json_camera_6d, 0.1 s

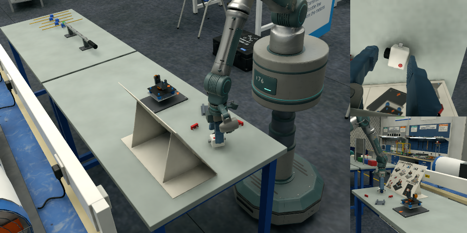R 171 90 1386, 9 82 56, 19 54 -82, 67. Base. Camera 915, -9 -82 -56
{"arm": {"position": [0.171, 0.090, 1.386], "rotation": [0.978, -0.181, 0.109, 0.191, 0.540, -0.819], "gripper": 0.067}, "base": [0.000, 0.000, 0.000]}

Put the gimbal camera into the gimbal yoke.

{"arm": {"position": [0.173, 0.098, 1.393], "rotation": [0.978, -0.179, 0.109, 0.191, 0.539, -0.820], "gripper": 0.067}, "base": [0.000, 0.000, 0.000]}
